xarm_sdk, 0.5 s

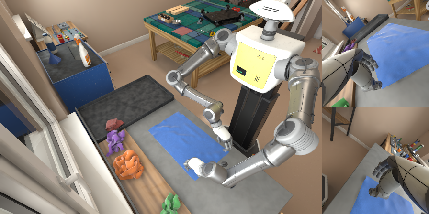R 403 124 62, 0 5 -100, 3 100 5, 42, tips 14 22 134, 25 80 135, 7 80 135, -11 81 132. L 653 142 63, 0 -5 -100, -3 100 -5, 42, tips 14 -21 134, 25 -80 136, 6 -80 135, -11 -81 131. Base. Camera 1027 448 1061, -37 -59 -72, -81 59 -7
right.set_servo_cartesian([402.7, 123.8, 61.9, 177.4, -0.1, 178.5])
right.set_gripper_position(345)
right.move_thumb(13.8, 21.6, 133.9)
right.move_index(24.7, 79.9, 135.3)
right.move_middle(6.7, 79.9, 135.0)
right.move_ring(-11.2, 80.5, 131.6)
left.set_servo_cartesian([653.3, 142.3, 62.8, -177.1, -0.2, -178.3])
left.set_gripper_position(348)
left.move_thumb(13.8, -21.5, 134.1)
left.move_index(24.8, -80.1, 135.6)
left.move_middle(6.4, -80.2, 135.0)
left.move_ring(-11.5, -80.8, 131.2)
base.move(0.0, 0.0, 0.0)

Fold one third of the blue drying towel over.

right.set_servo_cartesian([402.8, 124.5, 32.6, 177.0, -0.2, 179.2])
right.set_gripper_position(346)
right.move_thumb(13.5, 21.4, 133.9)
right.move_middle(6.7, 79.9, 134.9)
left.set_servo_cartesian([653.0, 132.5, 34.8, -177.0, 0.1, -179.3])
left.set_gripper_position(350)
left.move_thumb(13.4, -21.3, 134.1)
left.move_index(24.8, -80.2, 135.6)
left.move_middle(6.4, -80.2, 134.9)
base.move(-0.2, 0.0, 0.0)
